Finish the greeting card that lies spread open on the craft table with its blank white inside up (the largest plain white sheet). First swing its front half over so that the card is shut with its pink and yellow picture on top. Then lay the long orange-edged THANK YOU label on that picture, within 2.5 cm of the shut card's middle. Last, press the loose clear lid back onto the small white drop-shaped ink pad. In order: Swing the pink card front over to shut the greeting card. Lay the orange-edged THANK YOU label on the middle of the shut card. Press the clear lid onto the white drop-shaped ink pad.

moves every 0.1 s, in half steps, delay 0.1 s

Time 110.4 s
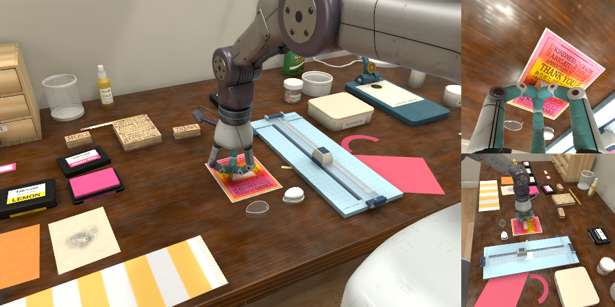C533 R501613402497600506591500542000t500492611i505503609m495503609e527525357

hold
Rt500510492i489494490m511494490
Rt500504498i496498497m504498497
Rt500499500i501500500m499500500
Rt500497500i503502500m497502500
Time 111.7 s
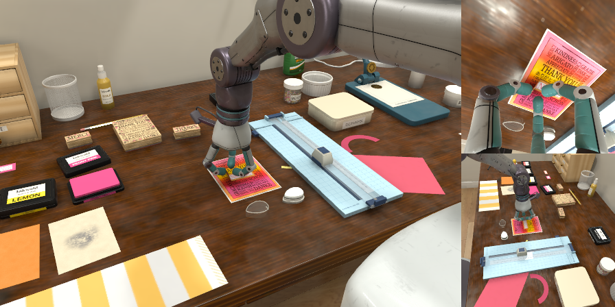C533 R500613402497600506591501542016t500483611i512507610m488507610e526525357

R497502496t500494500i505503501m495503501
R496504495t500495501i504502501
R494504494t500494501i505503501m495503501
R492502493500500500500t500495500m496502500
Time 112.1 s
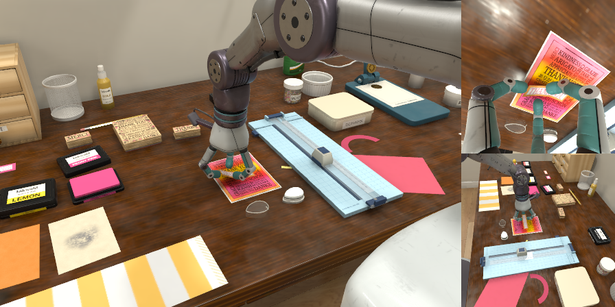C533 R499614401497600506591501542029t500476611i517510611m483510611e526526356

R490500493t500494500i505503500m495503500
R490498493t500495500
R489492494t500494500i505503500m495503500
R491482495i503502500
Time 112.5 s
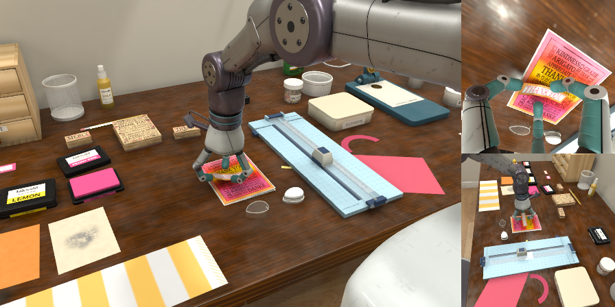C533 R497614400497600506591501542041t500469611i522513611m478513611e525527355

R494470494t500496499i504502500m496502500
R503458486502492501500
R510452478500486500500t500499500
R509464482500488500500
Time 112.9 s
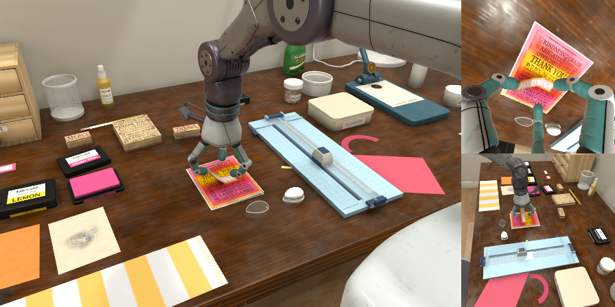C533 R496608398496600506590501545050t500465611i526515611m474515611e524521355

Rt500501501
Rt500502501
Rt500503501
Rt500503500
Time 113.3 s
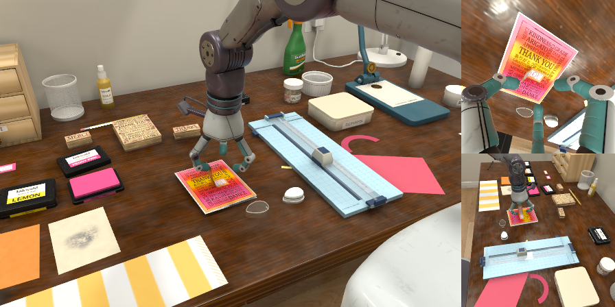C533 R497605397496600506588500548050t500466612i527515611m474515611e524514354

hold
Rt500502500
hold
R503498499
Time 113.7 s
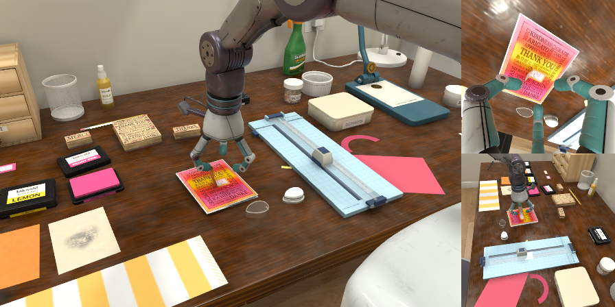C533 R497605397496600506588500548048t500469612i527515611m474515611e524514354

hold
Rt500500501
R497502496502498501500t500501500i498499499m502499499
R486508492504494502500t500505498i493496497m507496497
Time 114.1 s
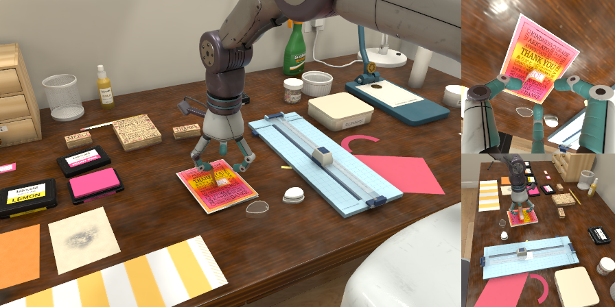C533 R497605397496600506588500548048t500469613i527515611m474515611e524514354

R477514488504492502500t500509496i488493494m512493494
R473516488504490502500t500513494i483490491m516491491
R475518487505490503500t500507497i491495496m509495496
R477520488505490503500t500507498i493496499m507496499
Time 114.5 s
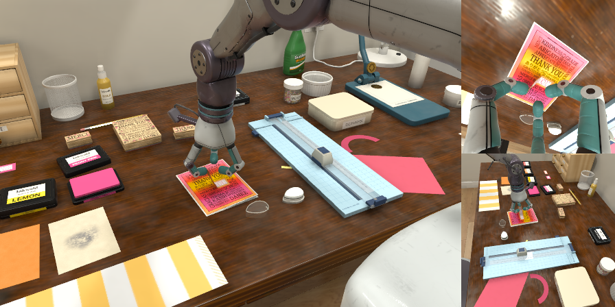C533 R492608395495600508585500553019t500481608i513507604m487508604e522516353

R479520489505490503500t500502501i499500503m501500503
R482520491505490503500t500496504i508505507m492505507
R487518491504492502500t500493505
R492516493502494501500t500493504
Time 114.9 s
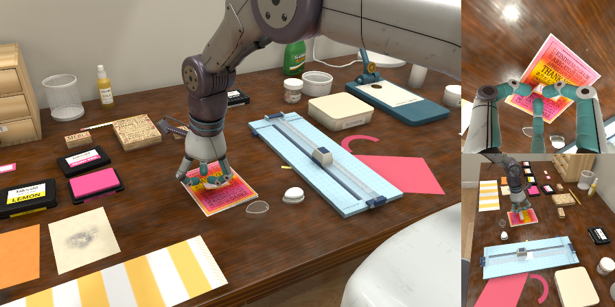C533 R487612393492599511581500559021t500481610i514508609m486508609e519519351

R495512497502496501500
hold
hold
Rt500500499
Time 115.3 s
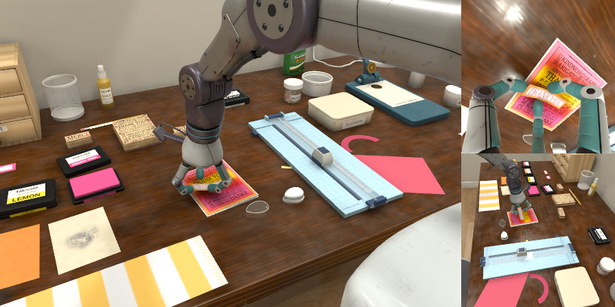C533 R486615393491599511580500561032t500476613i519511611m481511611e518521351

Rt500501499
hold
Rt500502499
R503500499
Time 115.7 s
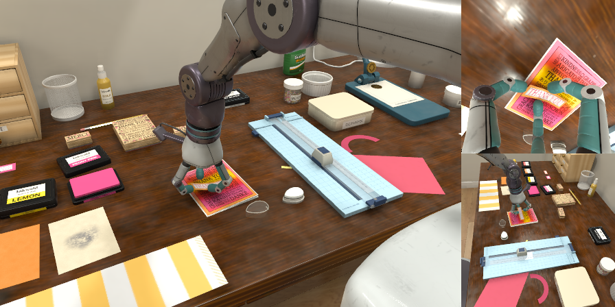C533 R486615393491599511580500560031t500476612i519511611m481511611e518521351

hold
Rt500501500
R503498499502498501500
R502498501509490505500
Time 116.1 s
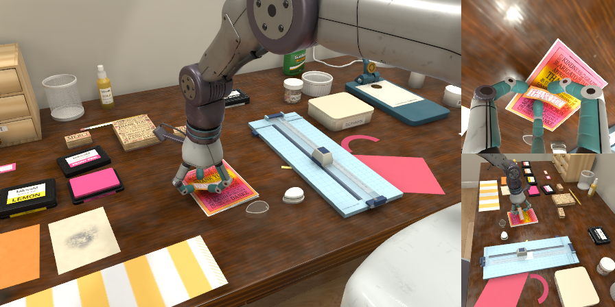C533 R486615393491599511580500560030t500478611i519511611m481511611e518522351

R499500502516482509500
R499502502521478511500
R499502502523480512500
R502504501518486509500
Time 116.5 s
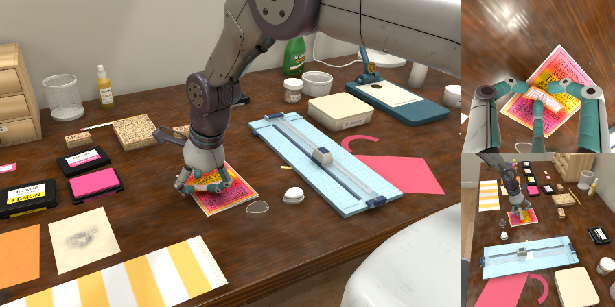C533 R485615393484596521572497569030t500478611i519511611m481511611e518518351

R502506501512492507500
R503506499t500501499
R503504499502498501500
hold
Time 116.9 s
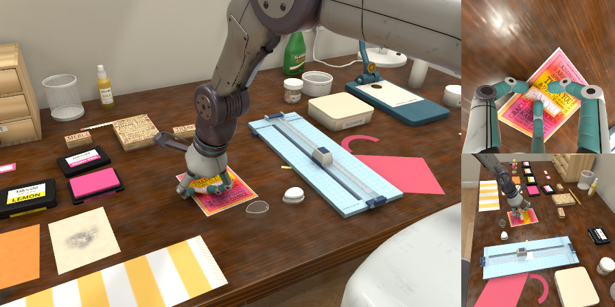C533 R485616394479594527569494573030t500479611i519511611m481511611e518516350

hold
R508500502
R512500507t500500501
R521500511503500499500
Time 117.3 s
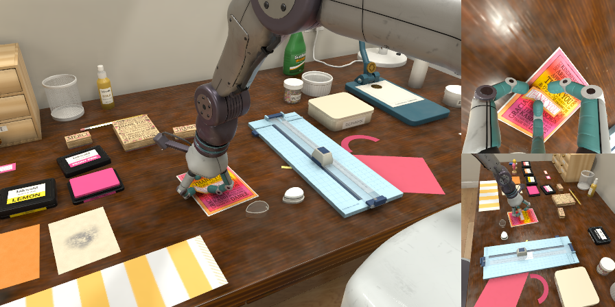C533 R486616394479594527568494573029t500479610i519511611m481511611e519517351

R528500515
R532500517
R530500516501502498500
R523500512
